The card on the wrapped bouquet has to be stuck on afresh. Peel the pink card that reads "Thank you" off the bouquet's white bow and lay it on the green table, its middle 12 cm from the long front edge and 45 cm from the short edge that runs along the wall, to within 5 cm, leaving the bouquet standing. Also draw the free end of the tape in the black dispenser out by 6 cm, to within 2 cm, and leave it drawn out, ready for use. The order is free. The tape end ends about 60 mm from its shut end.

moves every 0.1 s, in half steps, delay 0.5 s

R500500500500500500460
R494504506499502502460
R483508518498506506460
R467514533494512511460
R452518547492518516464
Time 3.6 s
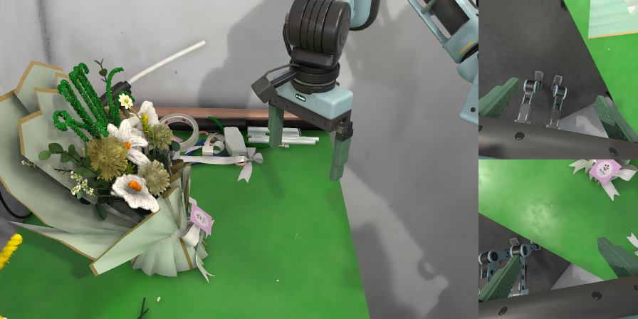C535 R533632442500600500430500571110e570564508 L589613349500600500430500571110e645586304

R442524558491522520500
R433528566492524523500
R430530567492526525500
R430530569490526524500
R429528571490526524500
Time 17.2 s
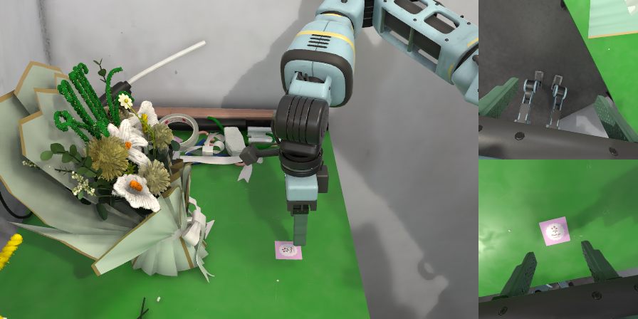C535 R534670451505600500501500600066e563590516 L589613349500600500430500571110e645586304

hold
hold
hold
hold
hold
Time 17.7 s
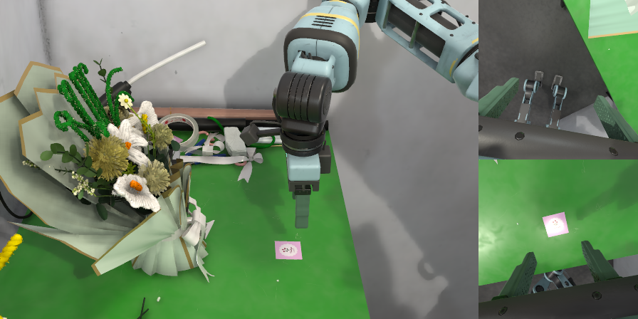C535 R534664451506600500501500600066e564589517 L589613349500600500430500571110e645586304

hold
hold
hold
hold
hold
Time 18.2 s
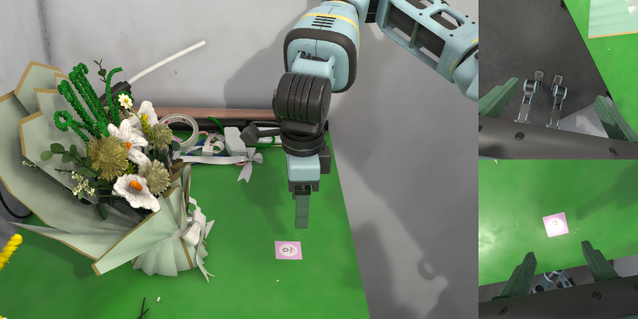C535 R534664451506600500501500600066e564589517 L589613349500600500430500571110e645586304

hold
hold
hold
hold
hold
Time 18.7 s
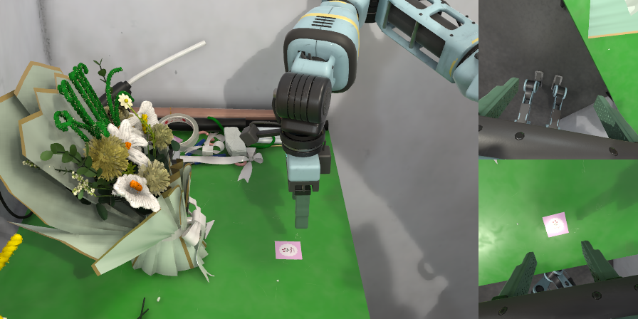C535 R534664451506600500501500600066e564589517 L589613349500600500430500571110e645586304

done
